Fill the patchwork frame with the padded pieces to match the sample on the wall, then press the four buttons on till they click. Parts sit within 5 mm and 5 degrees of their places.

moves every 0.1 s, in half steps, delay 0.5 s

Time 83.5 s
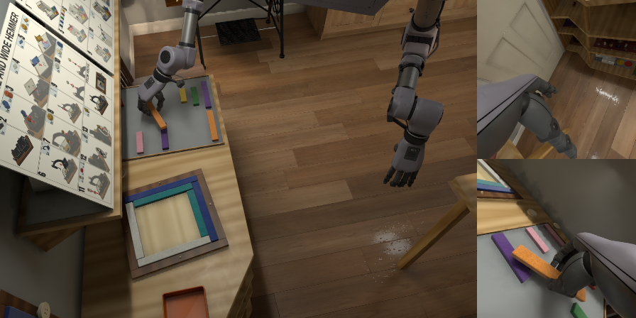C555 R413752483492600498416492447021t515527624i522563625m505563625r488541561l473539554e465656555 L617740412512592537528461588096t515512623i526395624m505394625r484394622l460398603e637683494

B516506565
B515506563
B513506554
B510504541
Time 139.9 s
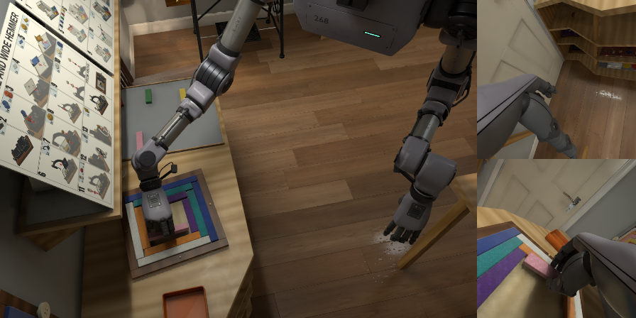C555 R441756365502595468538469413021t515527625i522563626m505563625r488542560l473539554e478683452 L609740368518592534543462582096t515512623i526395624m505394625r484394622l460398603e644683444

R499510497505500487500
R497510497505500487500
R495506496504498489500t501505499i500497499m500499500
Rt500502500i500499500
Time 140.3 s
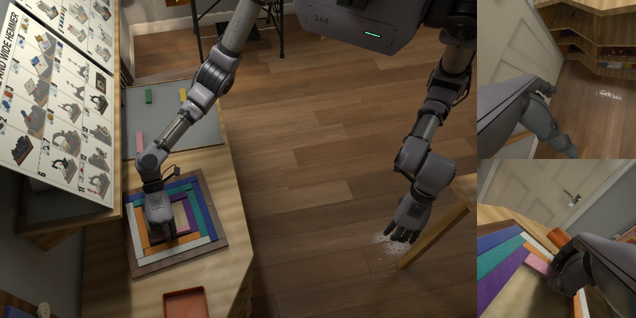C555 R442759364503595468536469412021t514527625i522563626m505563625r488542560l473539554e479682450 L609740368518592534543461582096t515512623i526395624m505394625r484394622l460398603e644683444

R498502499t500499500i500501500m500501500
hold
Rt500499500i500501500m500501500
Rt500499500i500501500m500502500
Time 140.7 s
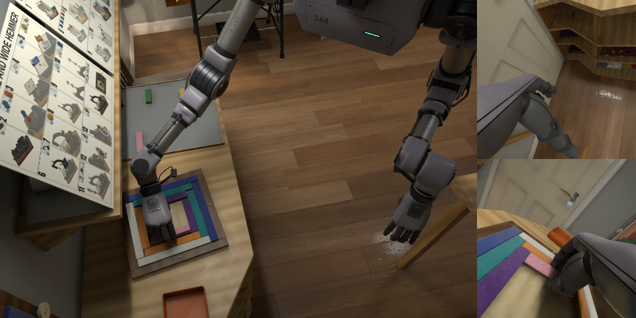C555 R441761364512595471533468411021t514527625i522562626m505563625r488542560l473539554e475679445 L609740368518592534543462582096t515512623i526395624m505394625r484394622l460398603e644683444

Rt500497500i500504500m500504500
Rt500494500i501509500m500508500r500499502l500500502
Rt501494499i501508499m500509500r500499504l500499503
Ri500504499m500504500r500499505l500499504
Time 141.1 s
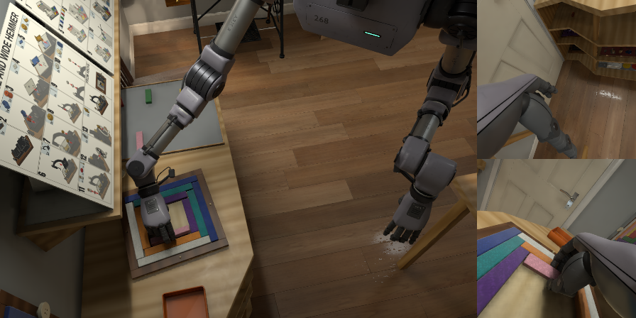C555 R441761364513595471533468411023t514526625i522564626m505564625r488542560l473539554e473676441 L609740368518592534543462582096t515512623i526395624m505394625r484394622l460398603e644683444

Ri500500499m500499500
Rt501497500i500499500r500499502l500500502
Ri500499500
Rr500500501l500500501
Rt500499501
